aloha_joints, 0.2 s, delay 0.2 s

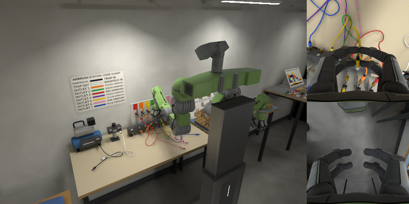R joints 102 -42 88 72 105 165 7, 17 -511 195, 0 0 -100, 100 -8 0, 25, tips 18 -21 131, 18 21 130, -18 21 131, -18 -21 131. L joints -11 6 76 29 58 -145 -4, 556 100 217, -1 0 -100, -28 96 0, 0, tips 18 8 131, 18 -5 131, -18 -12 130, -18 12 130. Torso joints 824. Base. Camera -710 814 982, 81 -43 -39, -48 -88 -3
[-0.198, 0.103, 1.322, 0.513, 1.016, -2.533, -0.078, 0.00, 0.018, 0.008, 0.131, 0.018, -0.005, 0.131, -0.018, -0.012, 0.130, -0.018, 0.012, 0.130, 1.775, -0.732, 1.539, 1.256, 1.829, 2.880, 0.130, 0.20, 0.018, -0.021, 0.131, 0.018, 0.021, 0.130, -0.018, 0.021, 0.131, -0.018, -0.021, 0.131, 0.824, 0.000, 0.000, 0.000]

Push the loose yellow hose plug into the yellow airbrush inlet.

[-0.186, 0.383, 0.954, 0.539, 0.911, -2.399, -0.465, 0.00, 0.018, -0.010, 0.117, 0.018, 0.021, 0.109, -0.018, 0.014, 0.112, -0.018, -0.014, 0.111, 1.777, -0.731, 1.538, 1.257, 1.830, 2.879, 0.129, 0.20, 0.018, -0.021, 0.131, 0.018, 0.021, 0.130, -0.018, 0.021, 0.131, -0.018, -0.021, 0.130, 0.824, 0.000, 0.000, 0.000]
